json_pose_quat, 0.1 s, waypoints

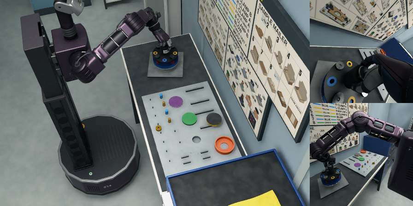R 515 80 154, 0 0 -100, 54 -84 0, 45, tips 13 11 105, 20 68 105, 5 68 105, -9 36 47, -18 35 42. Base. Camera 129 -1400 1577, 12 61 -78, 96 -28 -7
{"arm": {"position": [0.515, 0.080, 0.154], "rotation": [0.001, -0.960, -0.279, -0.001], "gripper": 0.045, "thumb": [0.013, 0.011, 0.105], "index": [0.020, 0.068, 0.105], "middle": [0.005, 0.068, 0.105], "ring": [-0.009, 0.036, 0.047], "little": [-0.018, 0.035, 0.042]}, "base": [0.000, 0.000, 0.000]}

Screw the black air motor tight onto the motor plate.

{"arm": {"position": [0.516, 0.081, 0.154], "gripper": 0.062, "thumb": [0.012, 0.001, 0.105], "index": [0.020, 0.076, 0.105], "middle": [0.005, 0.076, 0.105], "ring": [-0.008, 0.034, 0.049], "little": [-0.018, 0.034, 0.043]}}
